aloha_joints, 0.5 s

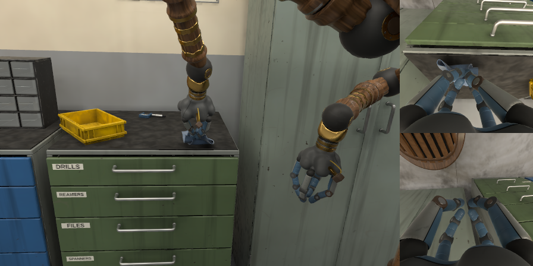R joints -10 70 -110 118 52 -83 89, 272 229 867, 12 12 -98, 70 70 18, 20, tips 0 -20 179, 20 0 179, 0 20 179, -19 0 179. L joints 94 117 -129 126 65 -22 2, 491 593 1006, 43 1 -90, -66 69 -31, 5, tips 0 4 181, 11 -5 181, -1 -21 176, -16 -6 180. Torso joints 404. Camera -518 647 1344, 95 -7 -31, -6 -100 3
[1.644, 2.039, -2.253, 2.207, 1.130, -0.389, 0.034, 0.03, 0.000, 0.004, 0.181, 0.011, -0.005, 0.181, -0.001, -0.021, 0.176, -0.016, -0.006, 0.180, -0.169, 1.223, -1.919, 2.059, 0.916, -1.444, 1.559, 0.10, 0.000, -0.020, 0.179, 0.020, 0.000, 0.179, 0.000, 0.020, 0.179, -0.019, 0.000, 0.179, 0.404]

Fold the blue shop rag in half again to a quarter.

[1.478, 2.009, -2.104, 1.990, 1.706, -0.764, -0.322, 0.00, 0.000, -0.015, 0.170, -0.017, 0.000, 0.164, 0.000, -0.007, 0.168, 0.010, 0.000, 0.164, -0.170, 1.222, -1.919, 2.058, 0.915, -1.444, 1.560, 0.11, 0.000, -0.020, 0.179, 0.020, 0.000, 0.179, 0.000, 0.020, 0.179, -0.020, 0.000, 0.179, 0.405]
